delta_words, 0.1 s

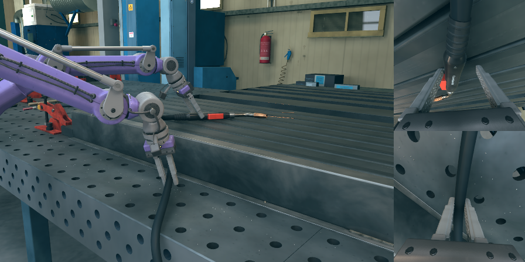R -74 369 942, 21 95 22, -98 20 7, 19. L 3 253 1417, 49 83 25, -43 -1 90, 71. Camera 420, 0 23 97, 100 -1 0

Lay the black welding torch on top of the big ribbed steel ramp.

R away 2 close 19 L left 3 up 19 near 1 tipaway 0 close 1
